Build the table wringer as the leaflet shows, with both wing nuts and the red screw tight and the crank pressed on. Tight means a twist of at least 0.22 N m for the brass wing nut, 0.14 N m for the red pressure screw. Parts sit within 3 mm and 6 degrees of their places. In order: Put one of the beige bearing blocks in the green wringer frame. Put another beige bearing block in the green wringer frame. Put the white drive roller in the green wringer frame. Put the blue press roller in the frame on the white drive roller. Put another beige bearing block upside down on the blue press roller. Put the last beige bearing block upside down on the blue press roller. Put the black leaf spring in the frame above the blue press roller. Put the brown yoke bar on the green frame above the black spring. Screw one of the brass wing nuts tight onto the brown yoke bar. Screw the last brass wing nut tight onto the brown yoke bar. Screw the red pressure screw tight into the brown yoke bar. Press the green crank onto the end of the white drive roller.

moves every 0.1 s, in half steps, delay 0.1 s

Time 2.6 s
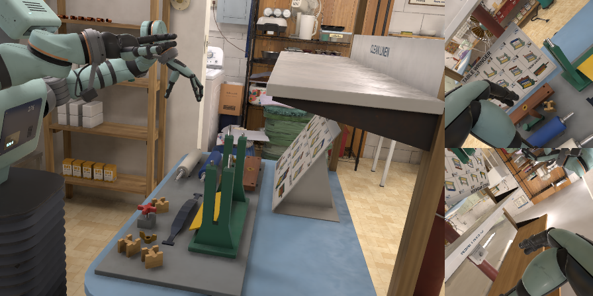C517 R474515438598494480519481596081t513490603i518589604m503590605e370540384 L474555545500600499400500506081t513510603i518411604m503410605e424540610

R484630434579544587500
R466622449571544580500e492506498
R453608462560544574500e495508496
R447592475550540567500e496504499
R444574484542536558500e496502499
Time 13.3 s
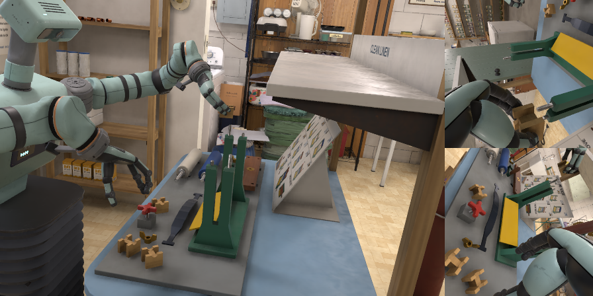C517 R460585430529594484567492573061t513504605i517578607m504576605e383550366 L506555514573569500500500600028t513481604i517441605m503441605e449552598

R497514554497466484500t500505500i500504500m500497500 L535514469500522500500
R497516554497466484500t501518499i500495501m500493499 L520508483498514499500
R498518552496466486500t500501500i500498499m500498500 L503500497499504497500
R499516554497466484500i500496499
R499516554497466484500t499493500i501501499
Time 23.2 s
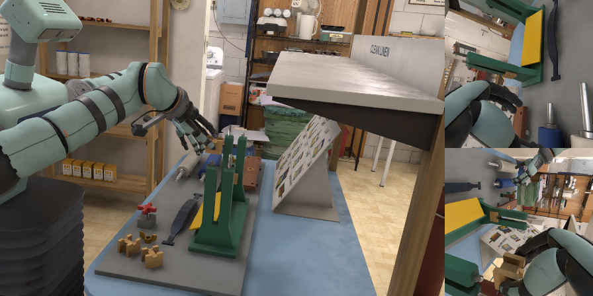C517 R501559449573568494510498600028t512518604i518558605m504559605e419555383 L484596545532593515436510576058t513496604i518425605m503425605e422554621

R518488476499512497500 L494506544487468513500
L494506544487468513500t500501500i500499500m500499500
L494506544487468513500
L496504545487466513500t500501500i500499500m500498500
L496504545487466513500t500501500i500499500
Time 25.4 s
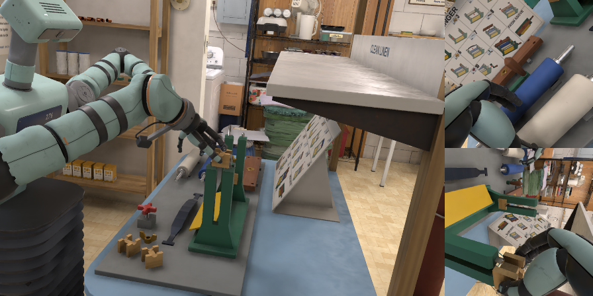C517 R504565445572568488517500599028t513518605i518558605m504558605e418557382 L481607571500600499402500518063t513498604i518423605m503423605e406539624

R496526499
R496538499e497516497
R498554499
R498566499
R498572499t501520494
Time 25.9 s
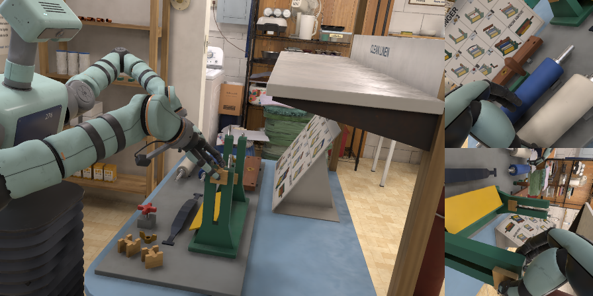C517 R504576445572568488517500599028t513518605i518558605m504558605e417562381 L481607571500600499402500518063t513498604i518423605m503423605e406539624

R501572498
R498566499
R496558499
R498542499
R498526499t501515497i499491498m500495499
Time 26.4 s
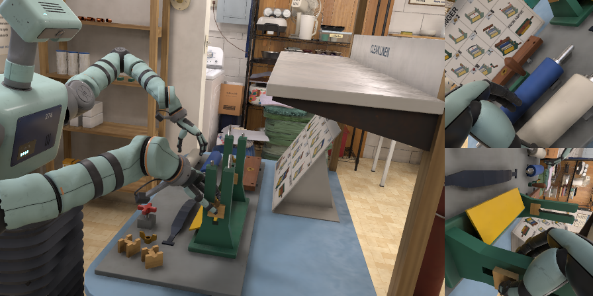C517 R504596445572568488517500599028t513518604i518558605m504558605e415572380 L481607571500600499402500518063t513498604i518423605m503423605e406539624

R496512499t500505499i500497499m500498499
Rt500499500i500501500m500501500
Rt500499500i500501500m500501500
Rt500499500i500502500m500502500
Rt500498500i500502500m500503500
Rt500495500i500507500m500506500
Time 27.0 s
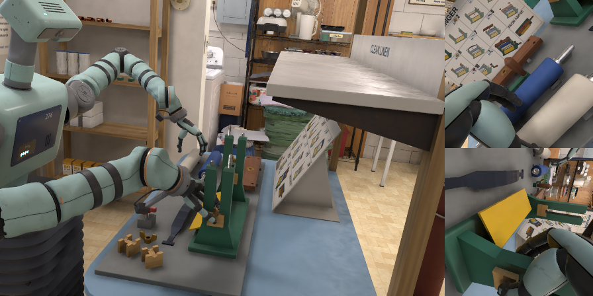C517 R504600445572568488517500599032t513515604i518560605m503560605e415574380 L481607571500600499402500518063t513498604i518423605m503423605e406539624

Rt500494500i500508500m500507500
Rt500496500i500506500
Rt500499500
hold
hold
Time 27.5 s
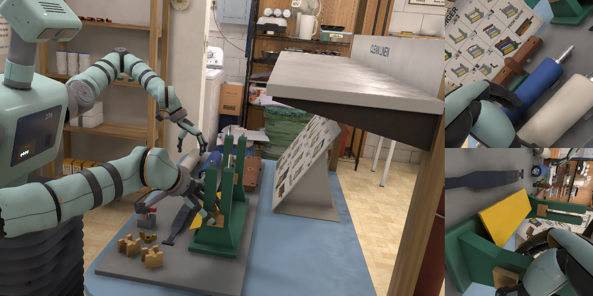C517 R504600445572568488517500599045t513510604i518568605m503568605e415574380 L481607571500600499402500518063t513498604i518423605m503423605e406539624

R478478503 L500516500
R458458505 L501534503
R453454508 L499536502
R455456509 L497530501
R471472505 L498524499501498498500
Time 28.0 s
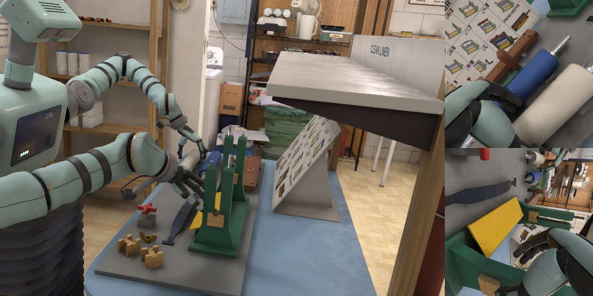C517 R496592447573568487517500599045t513510604i518568605m503568605e412570377 L481614571500600499402500518063t513498604i518423605m503423605e408542624

L499518497
L498510499500500500500
L500504500
Lm501498500
Lt500497500i500503500m500502500
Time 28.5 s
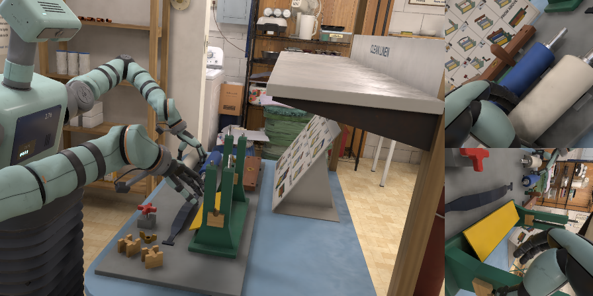C517 R493590447572568488517500599045t513510604i518568605m503568605e411568376 L482618571501600499401501517062t513498604i518423605m503425605e410545625

Lt500495500i500505500m500505500
Lt500495500i500505500
Lt500495500i500505500m500505500
Lt500495500i500505500m500505500
Lt500495500i500505500m500505500
Lt500495500i500505500m500505500
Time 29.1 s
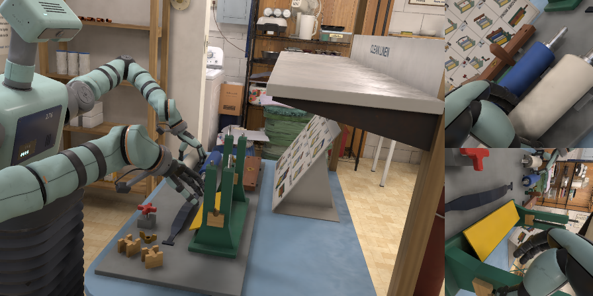C517 R494590447572568488517500599045t513510604i518568605m503568605e411568376 L482618571501600499401501517048t513492604i518430605m503432605e410545625

Lt500501500i500505500m500505500
Li500505500m500505500
Li500505500m500501500
Li500505500
Lt500499500i500501500m500501500
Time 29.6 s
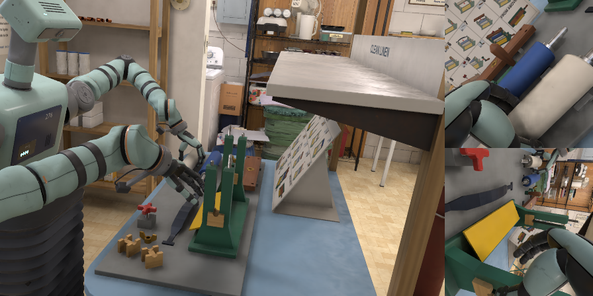C517 R494590447572568488517500599045t513510604i518568605m503568605e411568376 L482618571500600499401501517042t513492604i517437605m503437606e410546625

Lt501487499i500506499m500505499
Lt501476496i500513496m500509497
Lt502469493i500519494m500511496
hold
L496492499t502469492i499520494m501512496
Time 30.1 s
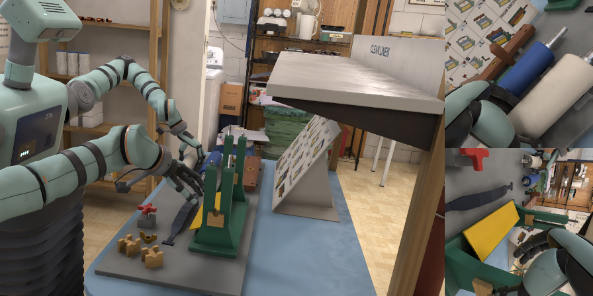C517 R494590447572568488517500599045t513510604i518568605m503568605e411568376 L482618572500600499401501517037t513489604i518440605m503439605e410546625

L496476499m501512497
L496458499
L496448499
L497444497
L497460497
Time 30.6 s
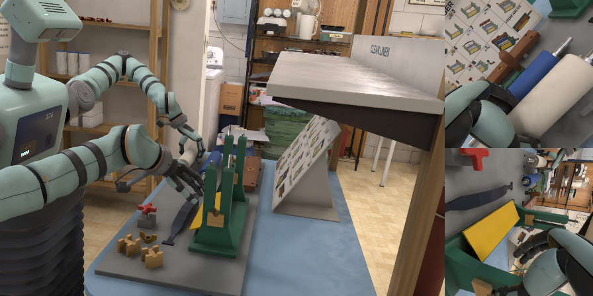C517 R494590447572568488517500599045t513510604i518568605m503568605e411568376 L481610572501600499401501517037t513489605i518440605m504439606e408541624

hold
hold
hold
R473486491501504503500 L505462491
R449474482502510507500 L514428483
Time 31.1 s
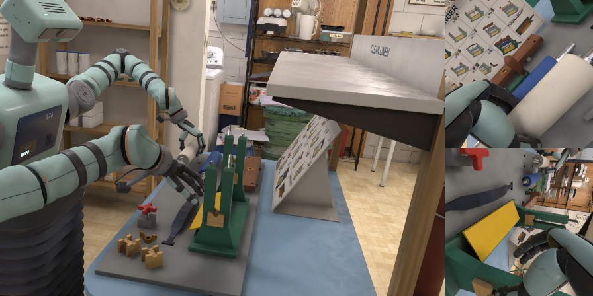C517 R493590447572568487517500599045t513510604i518568605m503568605e411568376 L482607571500600499401500517037t513489605i518440605m504439606e407540624

R436470469503516511500 L519406479
R438472459506520514500 L523398476
R456478448507522517500 L525394474
R477484440507524519500 L526392473
R492492441507524519500 L526390473
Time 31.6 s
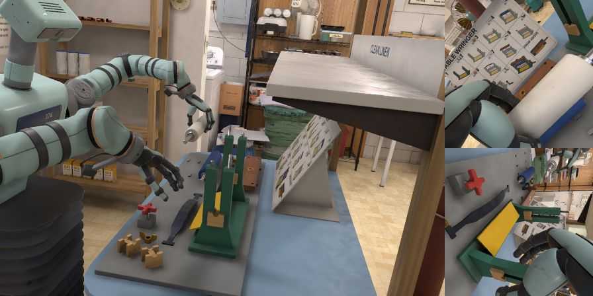C517 R479584436560577479534499594045t513510604i518568605m503568605e399559370 L488582565500600499401501517037t513489605i518440605m504439606e412543623

R499496443507522519500 L526392471
R500496449506520514500 L528392467
R498496460505516510500 L526394460
R499496479 L526406445
R498496493499502502500 L529422430
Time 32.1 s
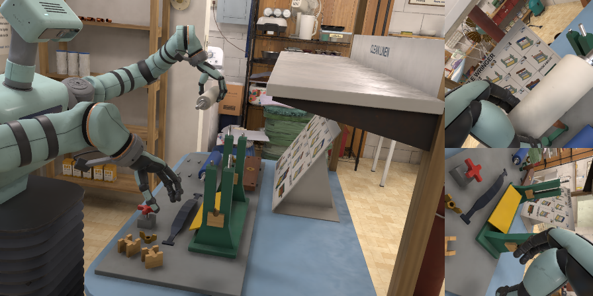C517 R479584423545586474551499586045t513510604i518568605m503568605e393554368 L497554556500600499401500517037t513489604i518440605m504439606e432547614

L532446414
L531468403
L529484398
L527492395
L527496395
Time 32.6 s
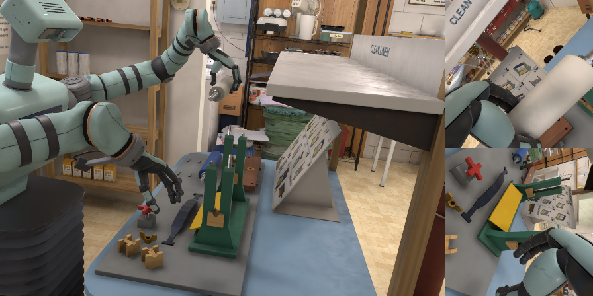C517 R479584423544586474551500586045t513510604i518568605m503568605e393554368 L505544533500600499401500517036t513489604i518440605m504439606e450540592

L527498395
L529498398t504469492m500512496
L528500400
L522504398
L514508397
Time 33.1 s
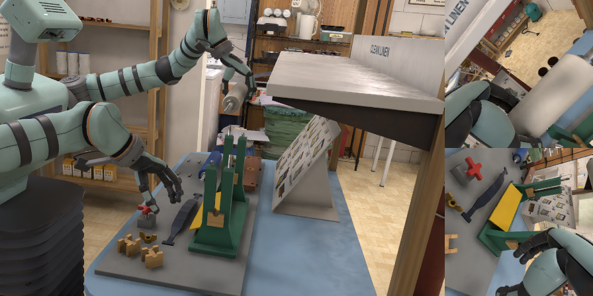C517 R479584422544586474551500586045t513510604i518568605m503568605e393554368 L514545501499600500401499517036t514489605i518440605m504440606e459537565

L498522401
L483534410
L473536428
L472530451
L480516477t501470492
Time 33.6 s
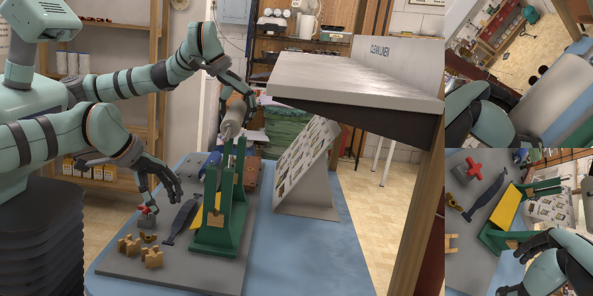C517 R479584422544586474551500586045t513510604i518568605m503568605e393554368 L512553478500600500401500517036t515489605i518440605m504440605e460539544

R497496503
L497496503
hold
hold
hold
R497496503 L494492504
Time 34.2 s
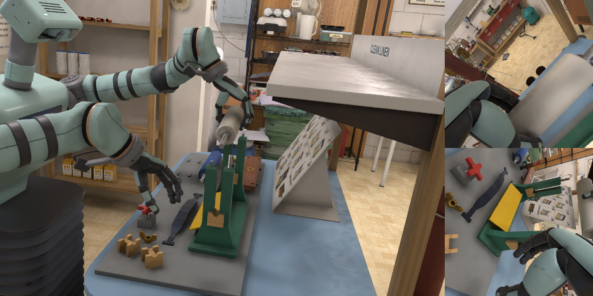C517 R479584422544586474551500586045t513510604i518568605m503568605e393554368 L510556475501600499401501517036t514489605i518440605m504440605e460540543

R496496505 Lt500470492
L496492505
hold
hold
hold
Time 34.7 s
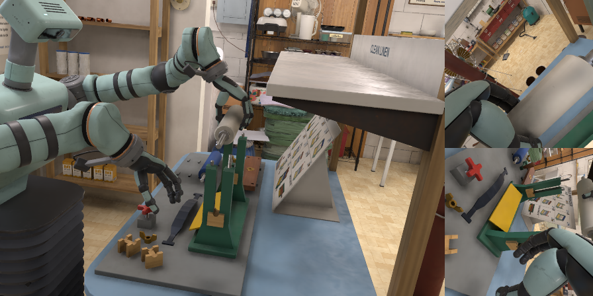C517 R479584423544586474551500586045t513510604i518568605m503568605e393554368 L510556475501600499401501517036t513489605i518440605m504440606e460540543

L496512505496502501500
L498534506493502502500
L502542507
L501542504496502501500
L497536503
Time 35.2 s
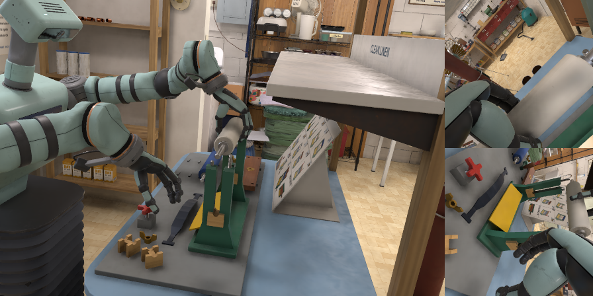C517 R479584423544586474551500586045t513510604i518568605m503568605e393554368 L511563475500600496402500518036t513489605i518440605m504440606e462545546

L495526503
L495522503
L495524503
L495536503497500501500
L495548503493500502500
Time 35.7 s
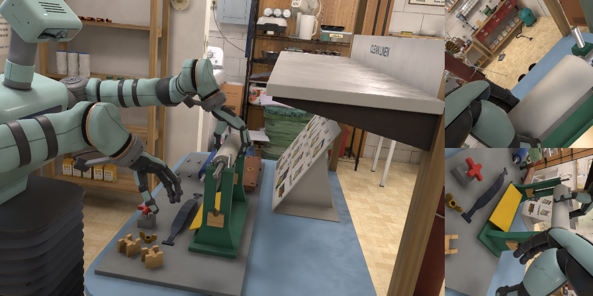C517 R479584423544586474551500586045t513510604i518568605m503568605e393554368 L511575475500600495402501519036t513488605i518440605m504440606e463551549

L497556503494500500500
L497558503494500500500
L496550501494500500500
L496536501496500501500
L497520501
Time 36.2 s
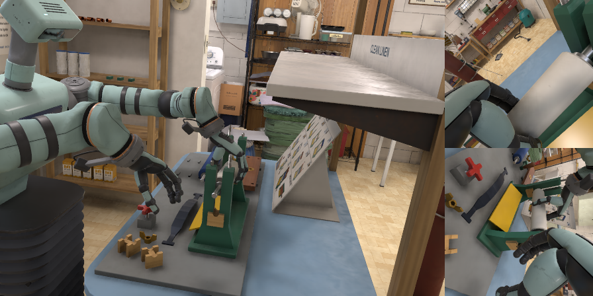C517 R479584423544586474551500586045t513510604i518568605m503568605e393554368 L511591475499599489402501518036t513488604i518440605m504440606e464562553

L497510503
L497504503
L497502503
L498498506
L498494508
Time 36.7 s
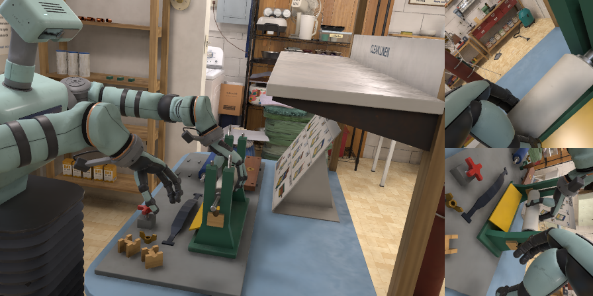C517 R479584423544586474551500586045t513510604i518568605m503568605e393554368 L511596475498599489402501518036t513488604i518440605m504440606e464566554

L498492508
L499492508
L498496506503500499500
L497500503507500498500
L497502503509500499500
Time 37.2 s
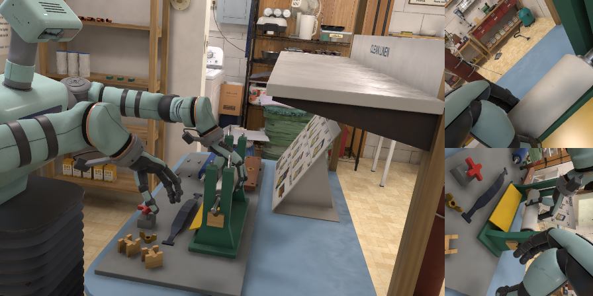C517 R479584423544586474551500586045t513510604i518568605m503568605e393554368 L511597476499600490402501518036t513488604i518440605m504440606e464566554

L497506503507500498500t501477495i500514496m500509497
L499502504504500499500t500492499i500505499m500503499
Lt500501500i500499500m500499500
L497492503t500501500m500499500
Lt500501500i500498500m500498500
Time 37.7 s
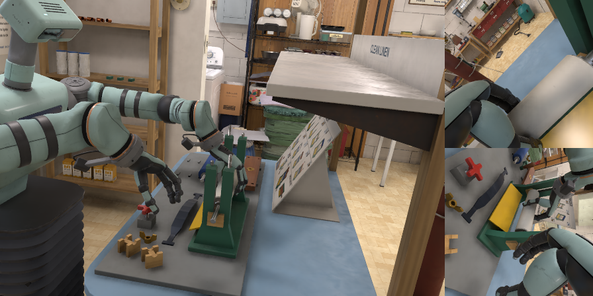C517 R479584423544586474551500586045t513510604i518568605m503568605e393554368 L511599476500600495402500518040t513491605i518438605m504438606e464566553

Lt500501500i500498500m500498500
Lt500504500i500494500m500493500
Lt499508499i500488499m500488499
Lt499509499i500487500m500487499
Lt500505500
